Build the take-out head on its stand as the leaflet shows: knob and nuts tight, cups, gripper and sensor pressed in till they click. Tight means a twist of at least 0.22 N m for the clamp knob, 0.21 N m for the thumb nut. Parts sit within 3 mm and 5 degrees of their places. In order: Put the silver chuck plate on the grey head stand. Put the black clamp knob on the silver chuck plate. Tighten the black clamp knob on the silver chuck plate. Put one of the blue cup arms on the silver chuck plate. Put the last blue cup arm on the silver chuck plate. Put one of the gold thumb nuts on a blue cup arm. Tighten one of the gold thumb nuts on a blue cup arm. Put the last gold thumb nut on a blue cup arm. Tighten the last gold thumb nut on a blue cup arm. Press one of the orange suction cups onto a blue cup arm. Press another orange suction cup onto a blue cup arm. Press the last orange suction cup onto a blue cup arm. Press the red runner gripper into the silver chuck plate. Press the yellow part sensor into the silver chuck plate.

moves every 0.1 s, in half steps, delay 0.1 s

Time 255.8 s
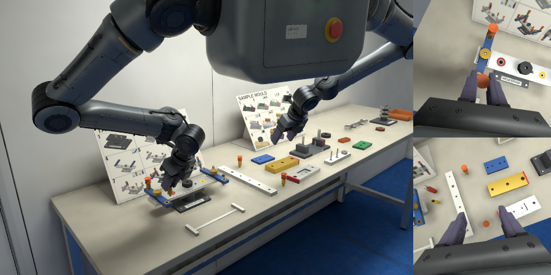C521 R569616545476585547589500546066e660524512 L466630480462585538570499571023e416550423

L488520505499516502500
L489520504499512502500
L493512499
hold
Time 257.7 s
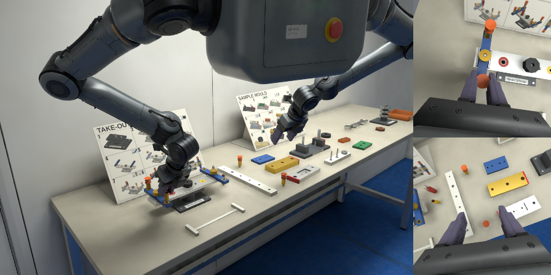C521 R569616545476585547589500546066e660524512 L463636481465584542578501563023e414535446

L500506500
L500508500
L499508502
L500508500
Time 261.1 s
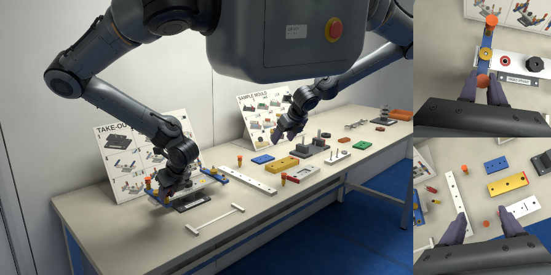C521 R569616545476585547589500546066e660523512 L463639482465584542578501563031e416535449

R497496503500500500475 L501492498
R488488511500502500500 L503470497
R476486522500506500500 L498448496498502499500
R462498536502510501500 L494432492498504499500
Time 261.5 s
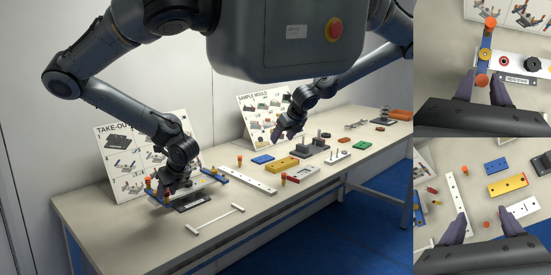C521 R568615546476585547589500546062e660524513 L464636481465584542578501563035e414535446

R453510547503512500500 L495422491498506499500
R452516548503512500500 L487422487498512499500e472494399
R452520548503512500500 L473428483497520500500e458436447
R451524550503514500500 L466432485497526500500e452390473
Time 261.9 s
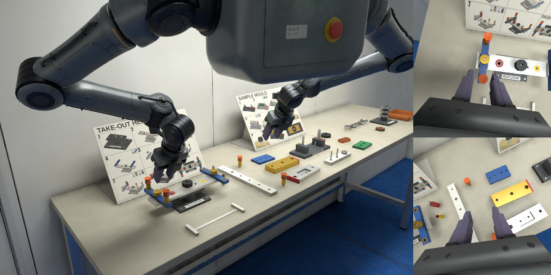C521 R559616555480584550592500538041e652536515 L462620479469585542581501559035e407536425

R455522548503512500500 L469442482497526497500e459384455
R466520534502508501500 L471460481497524497500e471408434
R473518527502508501500 L472474484500524497500e489436413
R475516526503508500500 L471480488501524498500
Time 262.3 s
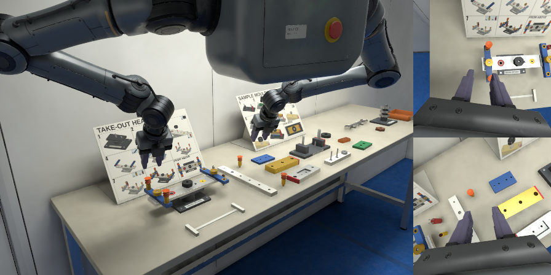C521 R549621565484583553595500530041e641548517 L454607475478587545591502542035e399513415

R474516525503506500500 L469480487500524500500
R477516525502506501500 L472482487500524500500
R469528534503508503500 L467492486501526498500
R456550549504512501500 L458508478501532498500
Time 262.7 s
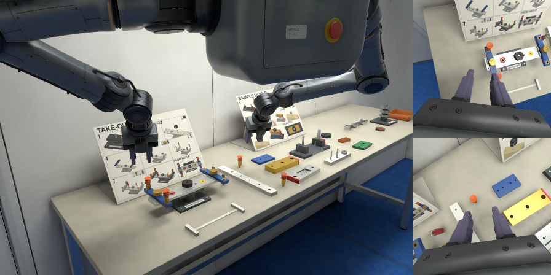C521 R544625571486583555597500525041e634553519 L448603472487587548597501525035e400505394

R450566554504512501500 L458520478503530500500
R461568543503508503500 L476528488503518500500
R480560530502504501500 L493528496
R493544518
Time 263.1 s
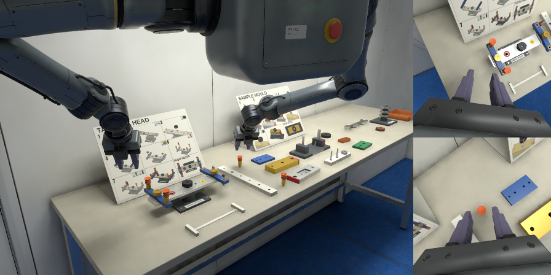C521 R534638581490581558599500517041e618558522 L440607468497586551600500505035e404504380

R495528506 L500504500
L501500498500500500500
L500500500
hold
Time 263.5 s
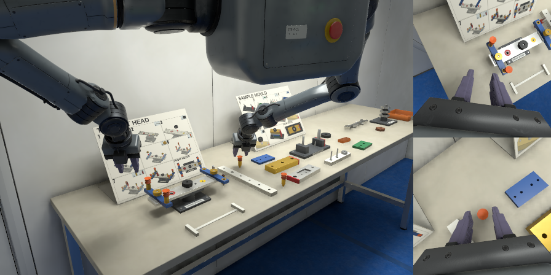C521 R533645584490581558599500517041e614560523 L440609468498586551600500505035e404504381

R500500500500502500500
hold
hold
R500510503
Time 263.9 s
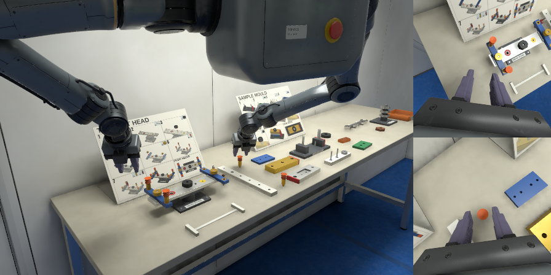C521 R533645584491581558599500516041e614560523 L440609468498586551600500505035e404504381

R501520506
R498526506
R499526507
R499524507
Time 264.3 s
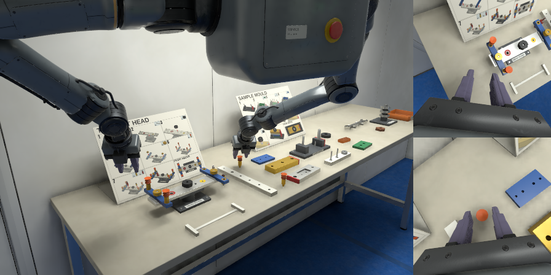C521 R533649585491581558599500516041e611561523 L440609468497586551600500505035e404504381

R499520507
R499514504
R500510503501500498460
hold
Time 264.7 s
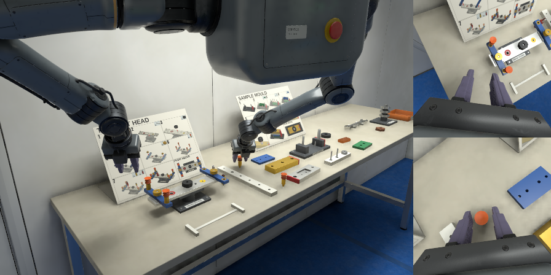C521 R533653586491581558599500516041e608562523 L440609468497586551600500505035e404504381

hold
R500500500
hold
hold
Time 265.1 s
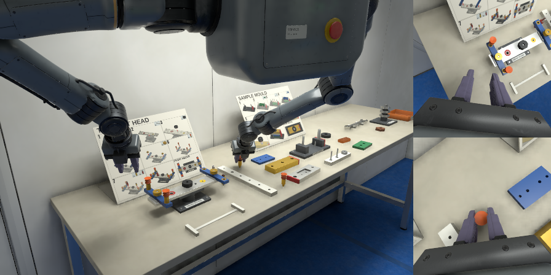C521 R533654586491581558599499516023e608562523 L440609468498586551600500505035e404504381

R500498500
R500486500
R497470497500498500500
R486450486497492500500
R470436470497484500500
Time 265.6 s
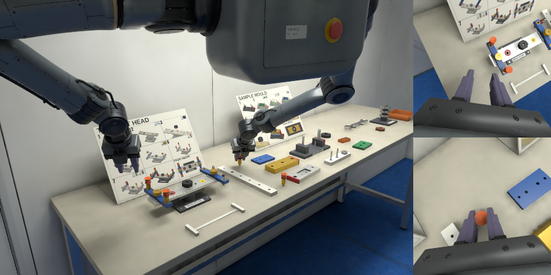C521 R532651586491581558599499517022e610561523 L440609468498586551600500505035e404504381

R448438446496472499500
R428448427494460498500
R417458415494454498500
R415468411497452500500
